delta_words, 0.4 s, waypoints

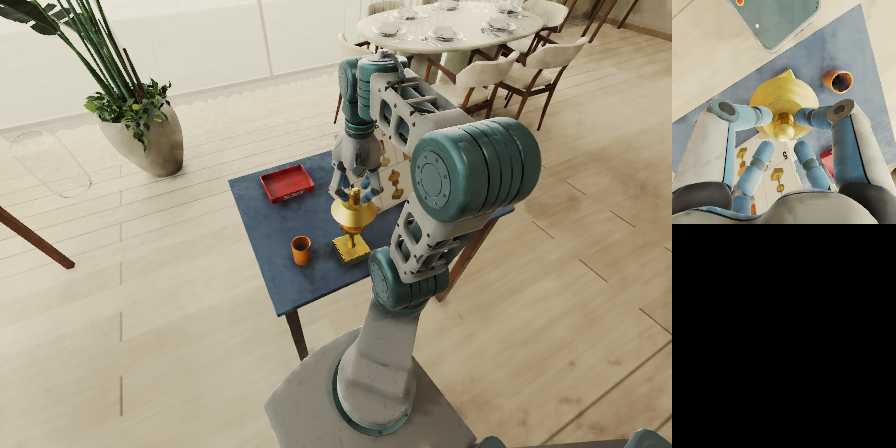R 47 475 507, 0 100 0, -66 1 75, 46, tips 0 -33 156, 32 0 156, 0 31 156, -32 0 156. Base. Camera 744, 0 77 64, 100 0 0

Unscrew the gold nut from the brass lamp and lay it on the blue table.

R down 2 near 1 cw 1 close 25t500514496i480500493m500480493r520500493 B500500500
